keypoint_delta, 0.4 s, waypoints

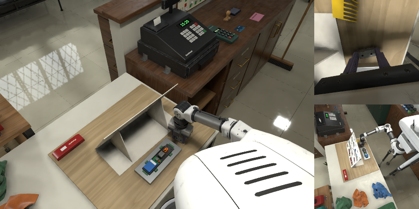R 107 976 624, 0 100 0, 86 0 -51, 45. Base. Camera 1004, 0 75 66, 100 0 0

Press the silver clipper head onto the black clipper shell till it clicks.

R496474495509501495491501504
